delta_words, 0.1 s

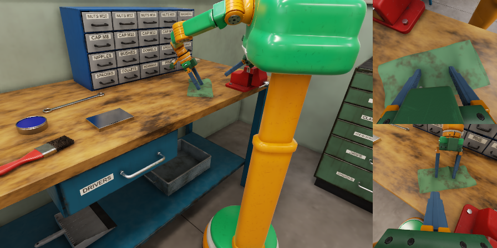R 204 306 1069, -70 68 22, 29 -1 96, 0. L 84 396 1152, 53 84 -14, -24 -1 -97, 68. Camera 1293, 2 48 88, 100 -4 0

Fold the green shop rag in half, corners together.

R right 0 open 1 L right 5 near 1 cw 7
